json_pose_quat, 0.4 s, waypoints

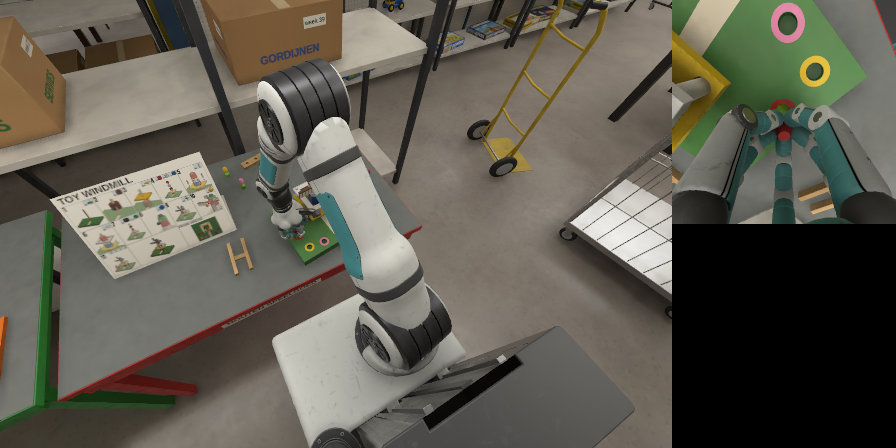R 523 43 73, -3 -12 -99, 2 99 -12, 13, tips 0 -14 146, 14 -5 146, 8 12 147, -9 12 146, -14 -5 146. Base. Camera 5 155 888, 49 -26 -83, -46 -89 0
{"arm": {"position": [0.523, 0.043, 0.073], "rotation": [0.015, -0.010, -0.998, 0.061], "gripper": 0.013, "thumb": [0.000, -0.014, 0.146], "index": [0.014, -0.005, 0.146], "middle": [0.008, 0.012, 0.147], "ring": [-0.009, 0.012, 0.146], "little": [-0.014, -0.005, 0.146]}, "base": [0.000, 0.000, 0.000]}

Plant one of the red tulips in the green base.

{"arm": {"position": [0.523, 0.043, 0.071], "gripper": 0.000, "thumb": [0.000, -0.006, 0.142], "index": [0.002, -0.001, 0.140], "middle": [0.001, 0.001, 0.139], "ring": [-0.001, 0.002, 0.140], "little": [-0.002, -0.001, 0.139]}}
